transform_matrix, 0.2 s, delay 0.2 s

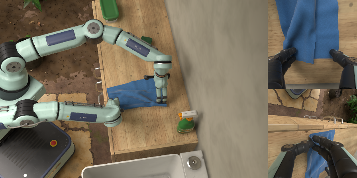R 521 403 848, -28 41 -87, -64 59 49, 0, tips 0 -6 173, 15 9 176, -15 8 176. L 637 633 842, 2 -1 -100, -70 71 -2, 110, tips 0 68 176, 15 -62 178, -15 -67 178. Camera 1002 -119 2509, -25 36 -90, 81 59 1
right matrix: -0.714 -0.643 -0.275 0.521 -0.692 0.591 0.414 0.403 -0.104 0.486 -0.868 0.848; gripper: 0.000; thumb: 0.000 -0.006 0.173; index: 0.015 0.009 0.176; middle: -0.015 0.008 0.176
left matrix: -0.714 -0.700 0.017 0.637 -0.700 0.714 -0.014 0.633 -0.003 -0.022 -1.000 0.842; gripper: 0.110; thumb: 0.000 0.068 0.176; index: 0.015 -0.062 0.178; middle: -0.015 -0.067 0.178

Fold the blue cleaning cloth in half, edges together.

right matrix: -0.714 -0.643 -0.276 0.521 -0.692 0.591 0.414 0.403 -0.103 0.487 -0.867 0.848; thumb: 0.000 0.014 0.162; index: 0.015 -0.010 0.167; middle: -0.015 -0.009 0.168
left matrix: -0.714 -0.700 0.019 0.639 -0.700 0.714 -0.019 0.632 0.000 -0.027 -1.000 0.839; gripper: 0.118; thumb: 0.000 0.073 0.176; index: 0.015 -0.065 0.178; middle: -0.015 -0.070 0.178
